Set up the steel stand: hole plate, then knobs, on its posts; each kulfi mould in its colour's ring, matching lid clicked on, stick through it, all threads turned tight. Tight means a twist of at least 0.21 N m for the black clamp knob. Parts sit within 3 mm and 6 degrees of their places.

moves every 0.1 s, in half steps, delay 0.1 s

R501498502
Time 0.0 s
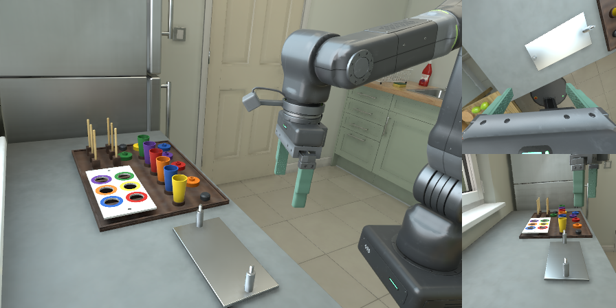C523 R533572387500600500488500599110e614479413

B501498501
B502492504
R501500502 B505483508
B508475512
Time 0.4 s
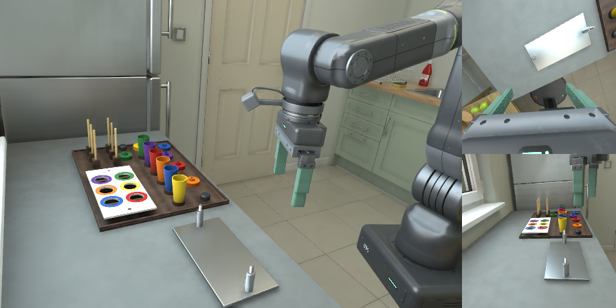C523 R532572388500600500486500599110e613479416

B510467516
B512460519
B515454522
B517449525
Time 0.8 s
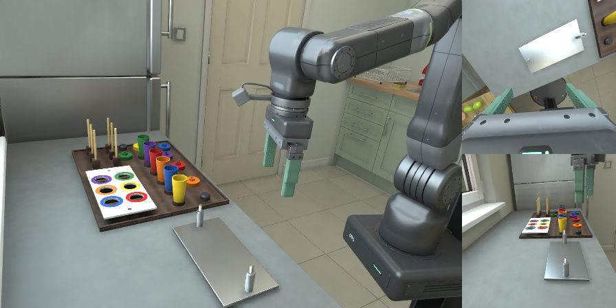C523 R527572398500600500481500598110e606479429

B519444528
B520439530
B521436531
B522434532
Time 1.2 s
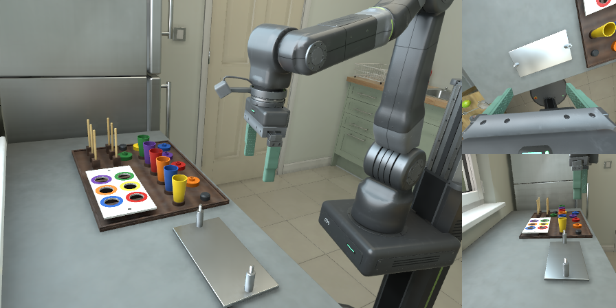C523 R518572411500600500472500596110e594479450

B522433532
B522433532
B522434532
B521436531
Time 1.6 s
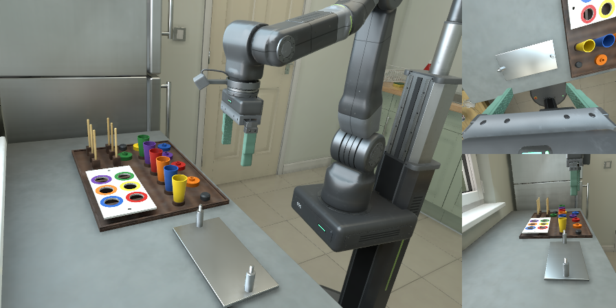C523 R506572426500600500463500593110e579479471

B520440530
B518444528
B517448525
B515454522
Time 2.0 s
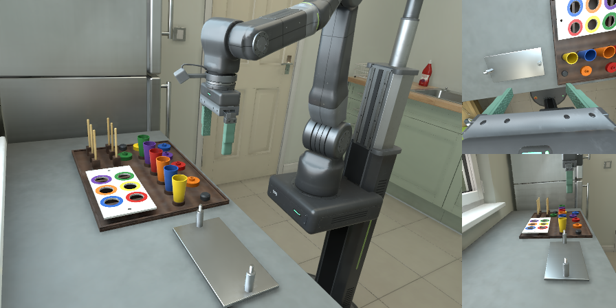C523 R495572437500600500455500590110e564479488

B513461519
B510468516
B507475512
B505483508
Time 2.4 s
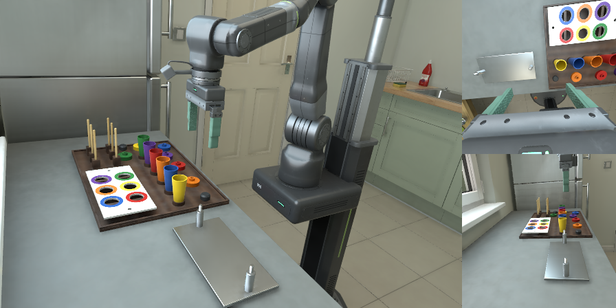C523 R488572443500600500451500587110e554479498

B503491504
hold
hold
hold
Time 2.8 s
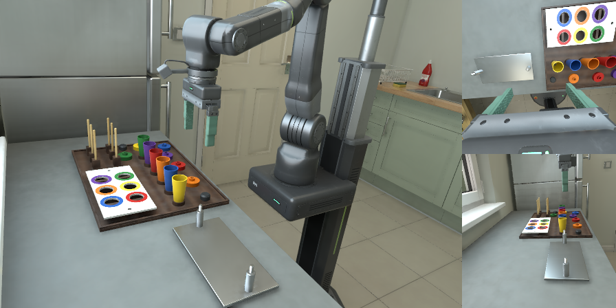C523 R487572444500600500450500587110e553479499

hold
hold
R498500504500496500500
R491502505500492500500
R480506510500484500500
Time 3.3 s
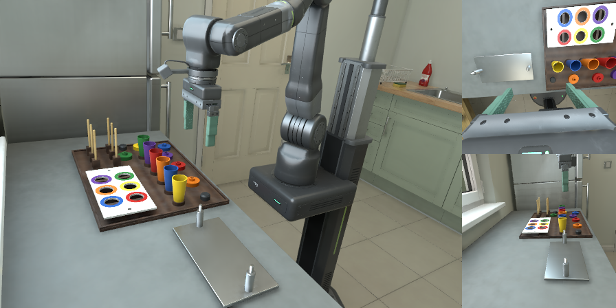C523 R486573444500600500448500585110e552479499

R472508515500478500500
R465510519500472500500
R459512522500466500460
R458514523500464500460
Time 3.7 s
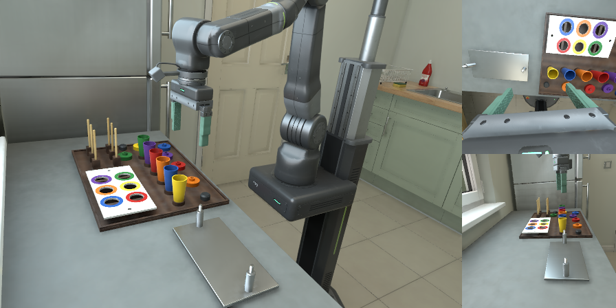C523 R479575448500600500431500573110e548480497

R457514521500464500460
R457512521498464501500
R457512521499464503460
R457512521501464502478
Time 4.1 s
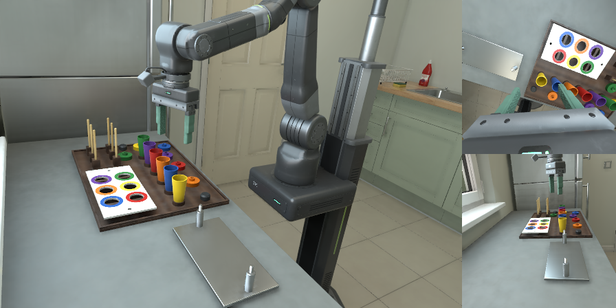C523 R469578452500600500414500551070e542482495

R457512521500464500500
R458514523500464500500
R458512523501464502500
R457512521501464502500
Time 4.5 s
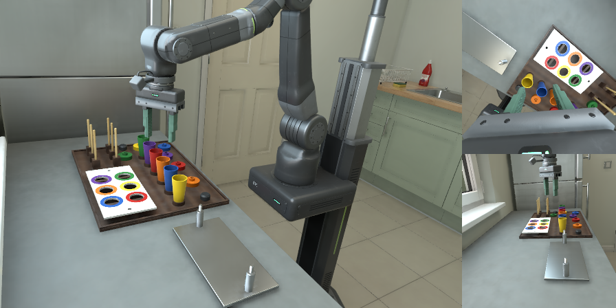C523 R459581456500600500403500526056e535485494

R457512521500464500500
R458512520500464500500
R459512522500464500500
R458514523499464503500
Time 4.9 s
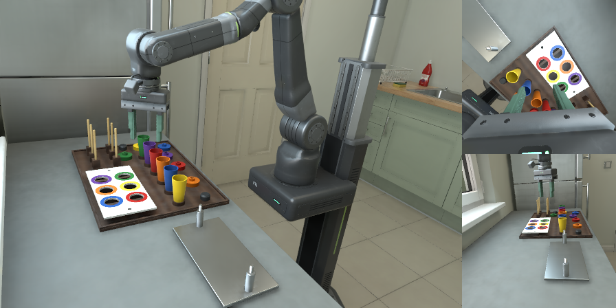C523 R450584461501600500400501499056e528488493

R457514521499464503500
R458514520500464500500
R458518520500464500500
R459522522500466500500
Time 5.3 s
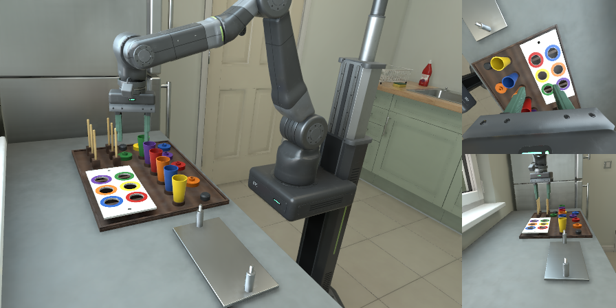C523 R440588465500600500404500472056e520491492

R463522520501468502500
R470524516501474502500
R478524511500480500500
R488522507498488501500
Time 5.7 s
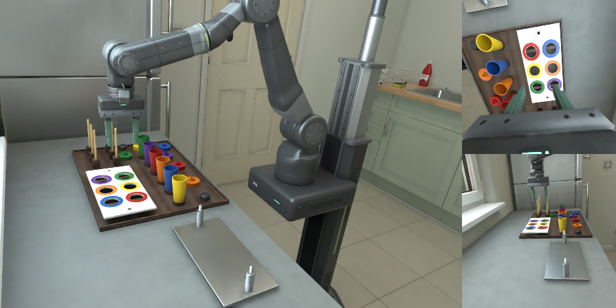C523 R433593469501600500412501453056e514495491

R493518504498494501500
hold
hold
R503498501
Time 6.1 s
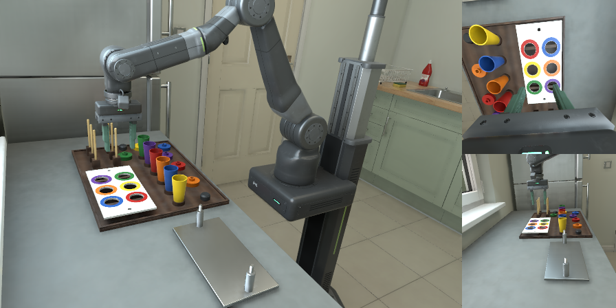C523 R432596469500600500413500450056e512496491

hold
hold
hold
R503498501
R504498500
hold
R503498501
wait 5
R501508497
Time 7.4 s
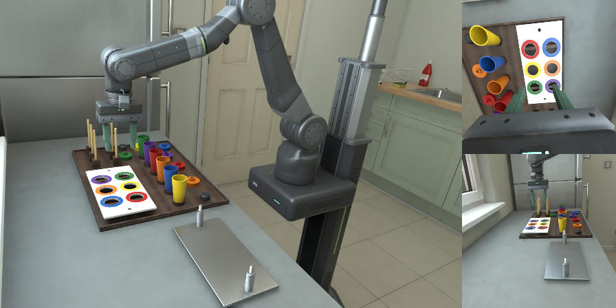C523 R432596469500600500413500451056e513496491

R500522493
R501542486
R499560479
R498574480501500502500
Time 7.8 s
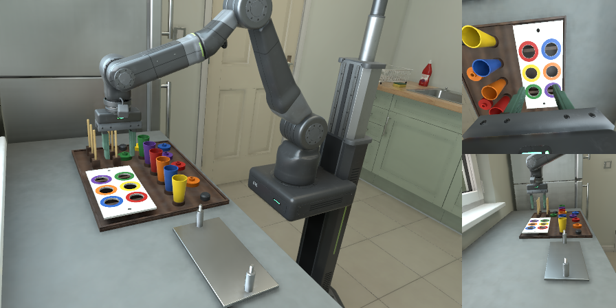C523 R432604466500600500413500451056e509499488

R499578487
R502572492
R502562496
R502550499
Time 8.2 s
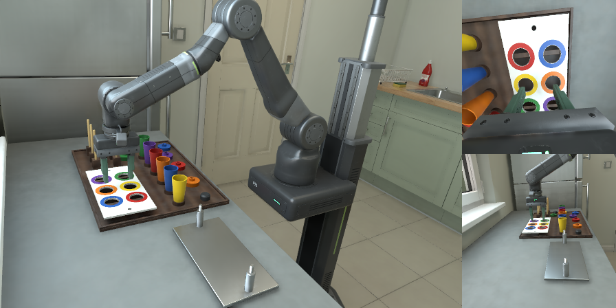C523 R432620464500600500413500451056e503506484

R501540502
R501526502
R501514502
R503504501
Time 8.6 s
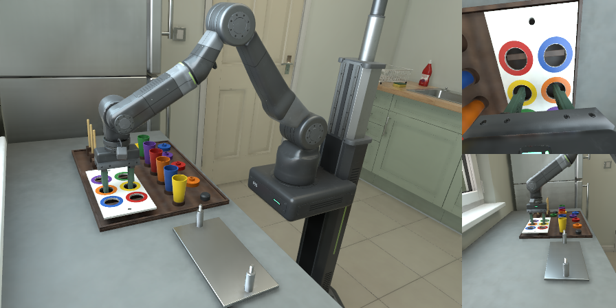C523 R431627464500600500413500451056e501509482

R503500501
hold
R500498500500500500460
R500498500500500500460
R503498501500500500460
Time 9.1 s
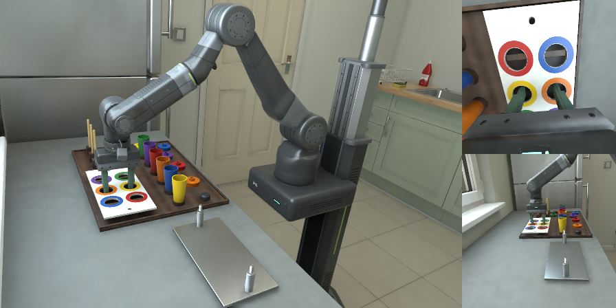C523 R431627464500600500413500451056e500509482

R503498501500500500460
R503498501500500500467
hold
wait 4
R503488501
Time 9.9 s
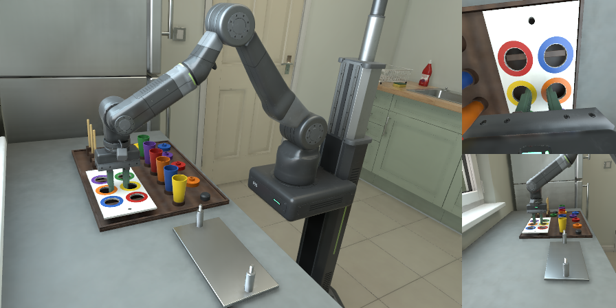C523 R432627464500600500413500451028e501509482

R504476500
R510454494
R521438485
R541430471
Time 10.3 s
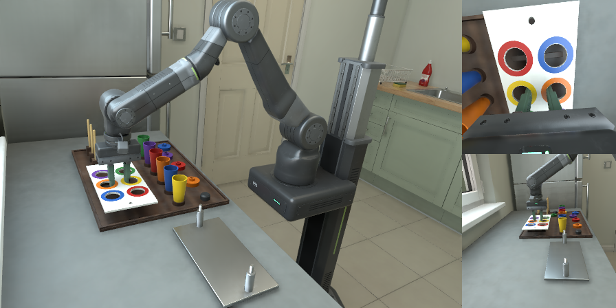C523 R434618462500600500413500451028e505504483

R559434458
R571446448
R579460441
R582472439
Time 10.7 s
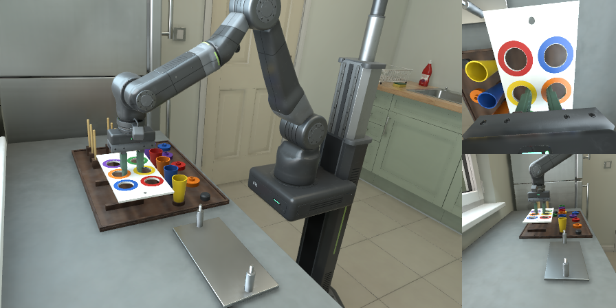C523 R450606450499600500413500451028e518496482

R584478438
R585484440
R585490440
R584496438
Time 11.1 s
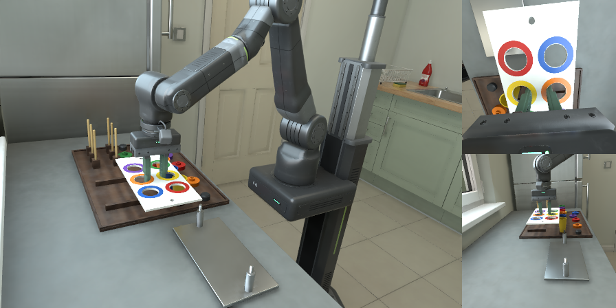C523 R468604436500600501413500451028e530492479

R586498437
R587500439
R585500440
R584502438
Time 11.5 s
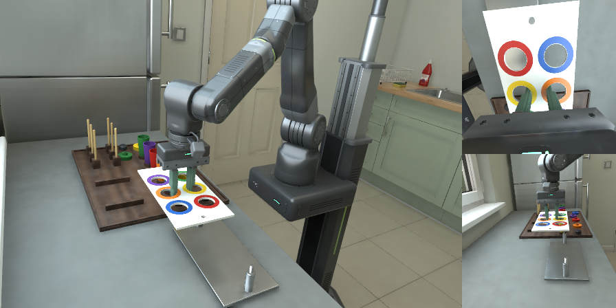C523 R485604424499600501413500451028e539490475

R584506438
R578514444
R571520451
R555526463
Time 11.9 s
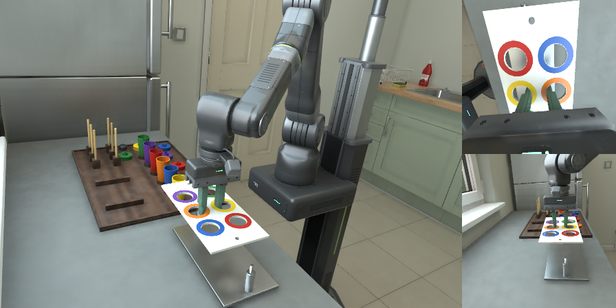C523 R501608411500600501413500451028e546491469

R537530476
R519526489
R508518498
R501508502
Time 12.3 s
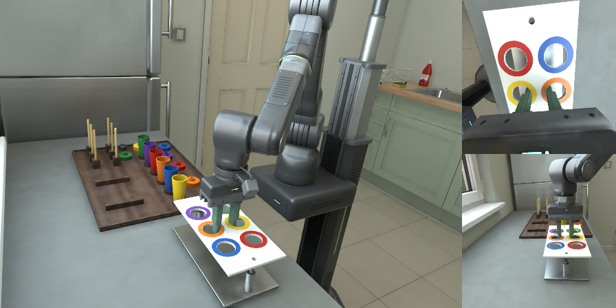C523 R507614407500600500413500451028e547494464

hold
R501498502500502500500
hold
hold
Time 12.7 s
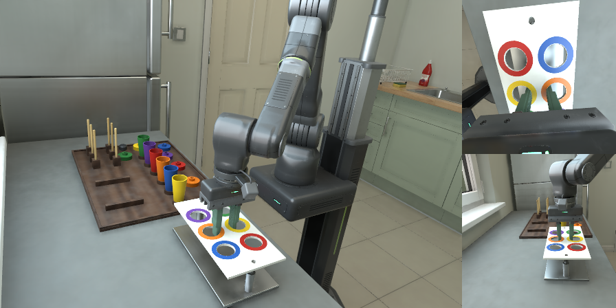C523 R507614407500600501413500451028e547494464

hold
hold
R499496505
hold
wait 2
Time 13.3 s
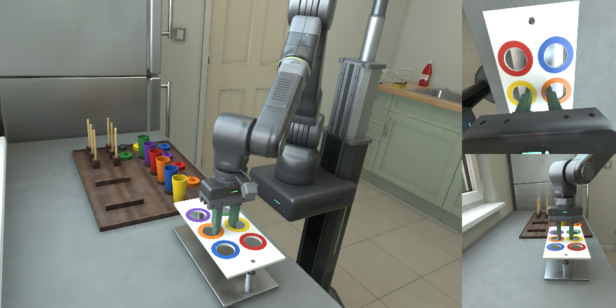C523 R506614407500600501413500451028e547494464

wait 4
R499500503
R498502501
R499504503
R499506503
R499506503
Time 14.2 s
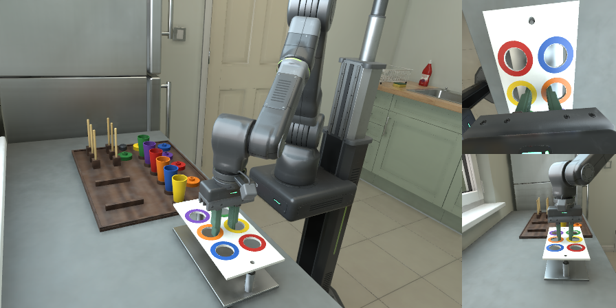C523 R506615407500600500413500451028e546494463

R501506502
R502506503
R502506503
R501506502
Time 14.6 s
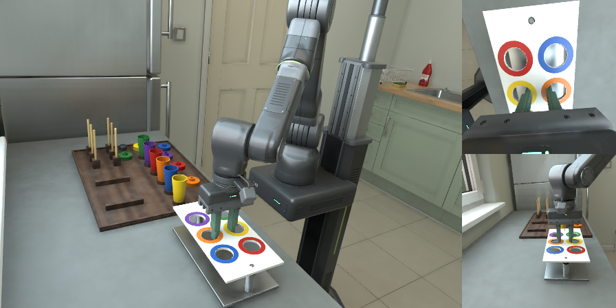C523 R506617407500600501413500451028e546495462

R501506502
R499506503
R500506504
R500506504
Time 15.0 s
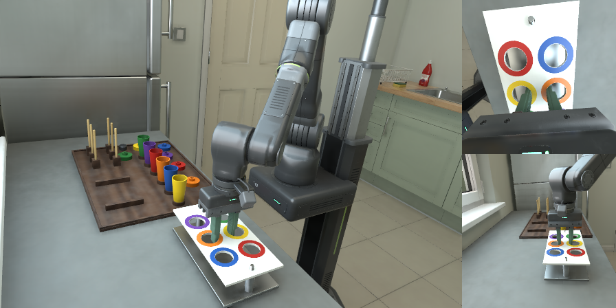C523 R506619407500600501413500451028e545496461

R501504502
R501504502
R501498502
hold
hold
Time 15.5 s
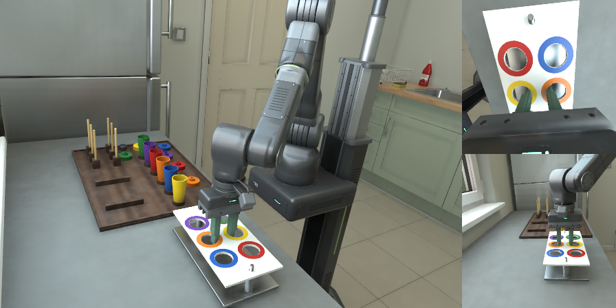C523 R506620407500600500413500451028e545496461

hold
hold
hold
R501498502500500500528
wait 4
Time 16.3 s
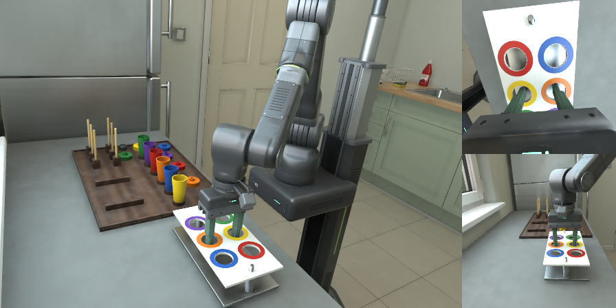C523 R506619407500600501413500451056e545496461

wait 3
R500488504
R500472504
R500448504498498501500
R498430513498496501500
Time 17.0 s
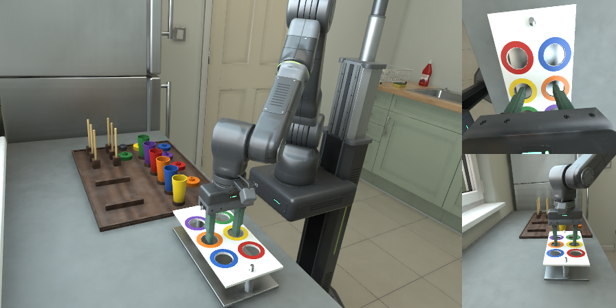C523 R506614407500600500413500451056e547494464

R493428539500490500500
R486440567500480500484
R481462588500472500500
R477484602502468499500
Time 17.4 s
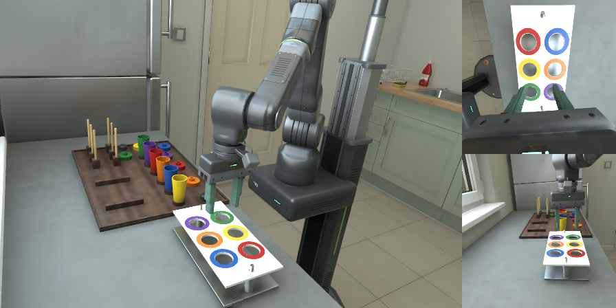C523 R503601420499600500420499439043e549486478

R477500609502468499500
R477510609500468500500
R476518608500466500500
R475522606500468500500
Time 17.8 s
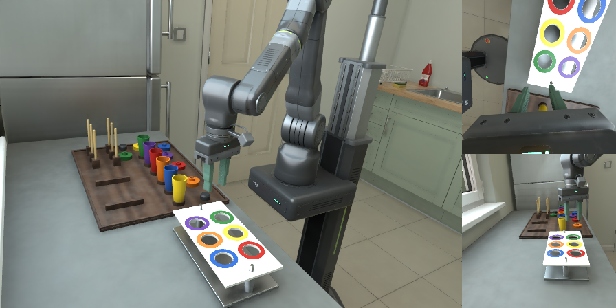C523 R498603443500600500438500422040e549482489

R476528600501470502500
R480532591501472502500
R485534572501476502500
R490534553501484502500
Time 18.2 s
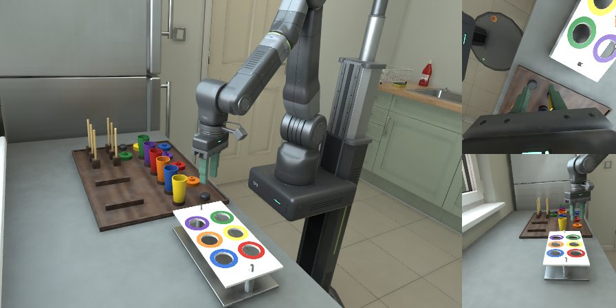C523 R494610462500600499455499411040e545482494

R494530529503492501500
R498522513502496499500
hold
R501502502
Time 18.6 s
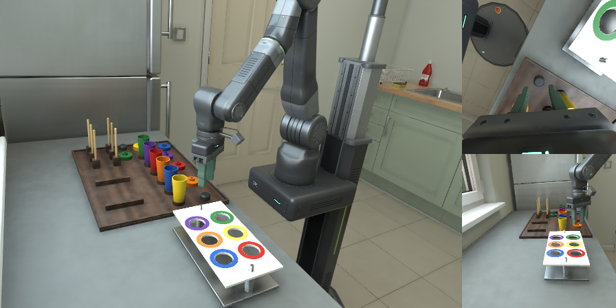C523 R493615466500600500459500409040e542483493

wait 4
R500500500
hold
hold
R502498499
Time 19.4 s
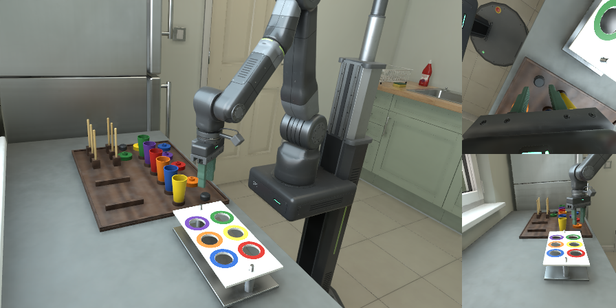C523 R493615466500600500459500409040e542483492

hold
hold
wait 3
R501510502
R501522502
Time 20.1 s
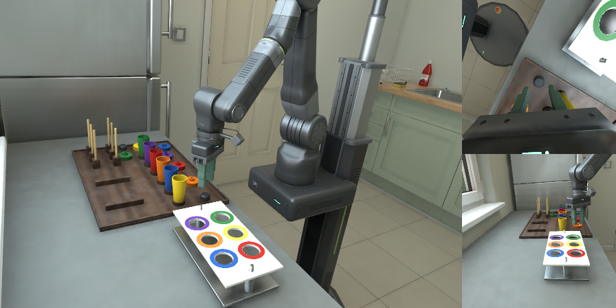C523 R493616466500600500459500409040e542483492

R498532501
R499538503
R501538502
R501534502
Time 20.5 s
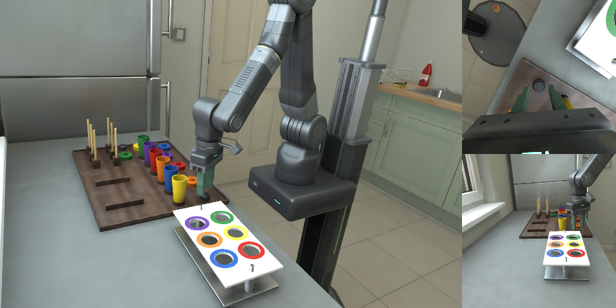C523 R493624466500600500459500409040e536486487

R501524502
R501514502
R501506502
hold
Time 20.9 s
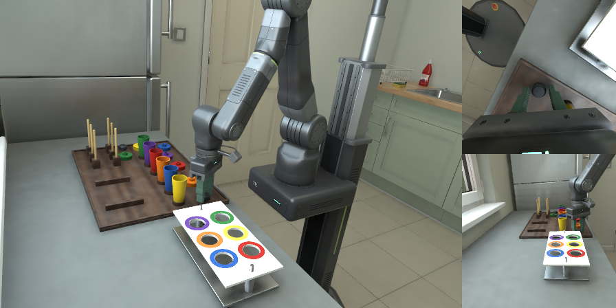C523 R493628466500600500459500409040e534488484

hold
R500500500498500501460
hold
hold
hold
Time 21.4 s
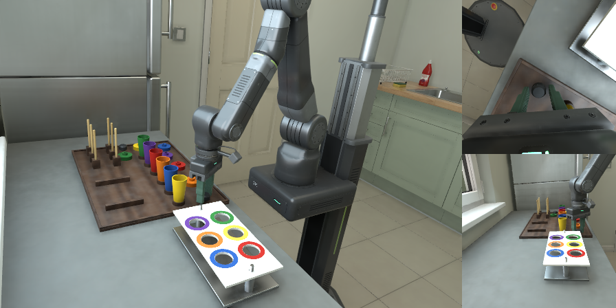C523 R492628466500600500459500409029e534488484

hold
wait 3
R503486501
R503472501
R504448495
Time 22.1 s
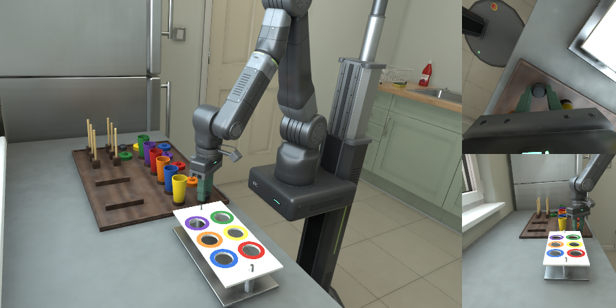C523 R493624466500600500459500409029e536487486

R505430485500502500500
R515424459
R526430431502504499500
R531442412502506499500
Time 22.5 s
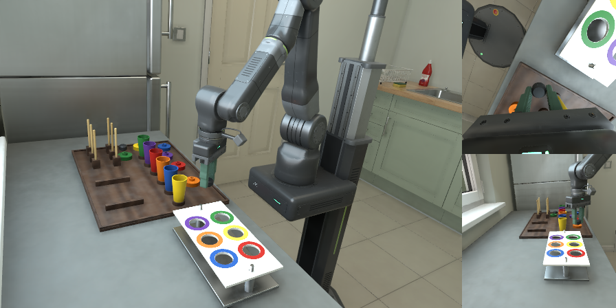C523 R496610457500600500457500409029e546482492

R533456403500506500500
R533466399499506498500
R534472398499506498500
R535476395497506499500
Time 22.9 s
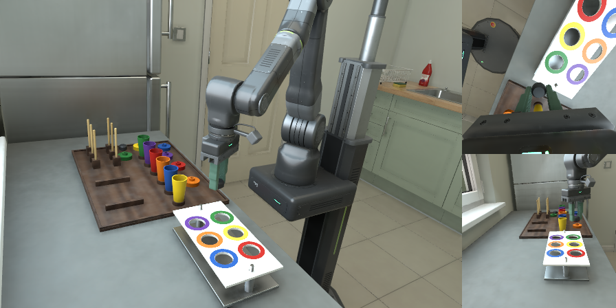C523 R503602435500600501453501412029e550483487

R535480395498506501500
R533480396500506500500
R534480398499506498500
R536478397497506499500
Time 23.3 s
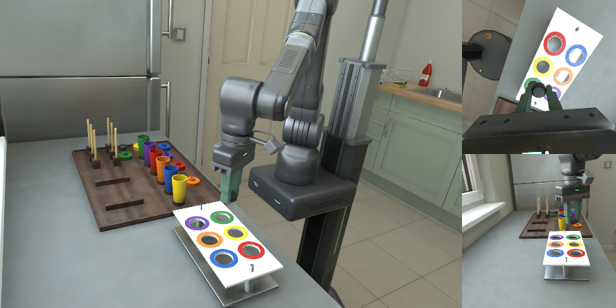C523 R510597412500600501449500414029e552486476

R536480397497506499500
R534484401499506498500
R531490407500506500500
R527500424498506501500
